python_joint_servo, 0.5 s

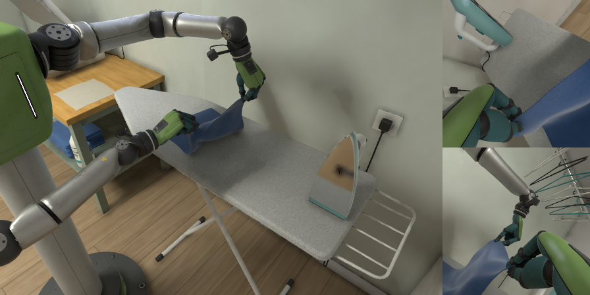R joints 50 -3 -81 90 -28 -18 69, 420 350 1033, 36 76 -54, 12 54 84, 0, tips 15 43 124, 24 50 125, 6 47 125, -10 43 56, -22 42 51. L joints 63 83 -55 92 80 -80 -8, 475 556 1055, -28 23 -93, -93 18 32, 0, tips 12 -41 124, 22 -52 126, 7 -49 127, -10 -43 56, -22 -42 51. Camera 916 -253 1590, -43 65 -63, 83 55 0
right.servo_j([0.867, -0.052, -1.420, 1.568, -0.487, -0.311, 1.209])
right.gripper.move(0.000)
right.move_thumb(0.015, 0.043, 0.124)
right.move_index(0.024, 0.050, 0.125)
right.move_middle(0.006, 0.047, 0.125)
right.move_ring(-0.010, 0.043, 0.056)
right.move_little(-0.022, 0.042, 0.051)
left.servo_j([1.108, 1.442, -0.960, 1.602, 1.397, -1.395, -0.134])
left.gripper.move(0.000)
left.move_thumb(0.012, -0.041, 0.124)
left.move_index(0.022, -0.052, 0.126)
left.move_middle(0.007, -0.049, 0.127)
left.move_ring(-0.010, -0.043, 0.056)
left.move_little(-0.022, -0.042, 0.051)

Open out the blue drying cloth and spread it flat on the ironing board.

right.servo_j([0.695, -0.036, -1.213, 1.335, -0.579, -0.048, 1.189])
right.move_thumb(0.019, 0.074, 0.108)
right.move_index(0.018, 0.032, 0.117)
right.move_middle(0.005, 0.034, 0.116)
left.servo_j([1.144, 1.092, -1.048, 1.218, 1.324, -1.416, -0.164])
left.move_thumb(0.019, -0.074, 0.108)
left.move_index(0.019, -0.034, 0.118)
left.move_middle(0.004, -0.032, 0.116)
left.move_little(-0.021, -0.041, 0.051)
